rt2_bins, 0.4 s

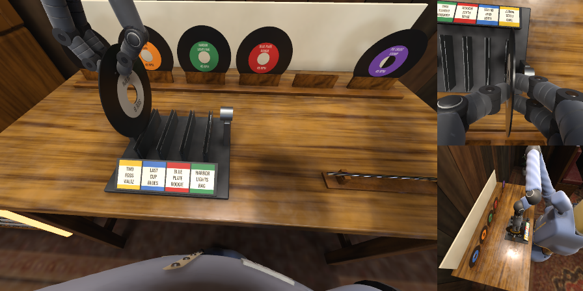R 394 223 988, 0 6 -100, -8 100 6, 0, tips 0 -10 176, 15 10 177, -15 10 177. Base. Head 8 50. Camera 130 9 1117, 64 9 -77, 14 -99 0

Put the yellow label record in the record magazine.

0 129 128 119 128 128 128 255 128 128 128 128 128 128 128 128 128 128 128 128 128 128
